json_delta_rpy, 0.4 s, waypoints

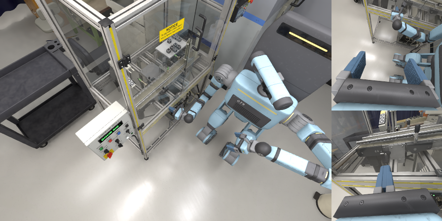R 400 -473 949, 16 -98 -9, -99 -16 0, 0. L 420 42 1213, 6 -76 -64, -100 -8 0, 92. Camera 972 -36 2255, -36 -31 -88, -68 74 2

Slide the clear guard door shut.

{"right": {"position": {"x": -0.5, "y": -7.1, "z": 0.2}}, "left": {"position": {"x": -0.1, "y": 0.1, "z": 0.0}, "rotation": {"roll": -0.4, "pitch": -0.1, "yaw": -0.8}}}
